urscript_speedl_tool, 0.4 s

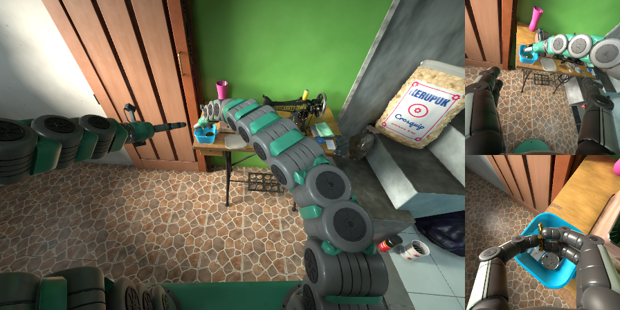R -172 637 859, -39 72 58, 83 0 56, 1, tips 0 -11 130, 12 7 130, -12 7 131. L -238 405 528, 37 50 79, 91 -36 -20, 126, tips 0 75 145, 12 -74 147, -12 -74 147. Camera 1493, 0 71 70, 100 0 0

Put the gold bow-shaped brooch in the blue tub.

speedl(in_tool([-0.051, 0.006, 0.060, 0.00, 0.00, 0.00]), a=5) # right
rq_move(255) # right
set_thumb([0.000, 0.000, 0.000]) # right
set_index([0.000, 0.000, 0.000]) # right
set_middle([0.000, 0.000, 0.000]) # right
speedl(in_tool([0.000, 0.000, 0.000, 0.00, 0.00, 0.00]), a=5) # left
rq_move(0) # left
set_thumb([0.000, 0.000, 0.000]) # left
set_index([0.000, 0.000, 0.000]) # left
set_middle([0.000, 0.000, 0.000]) # left
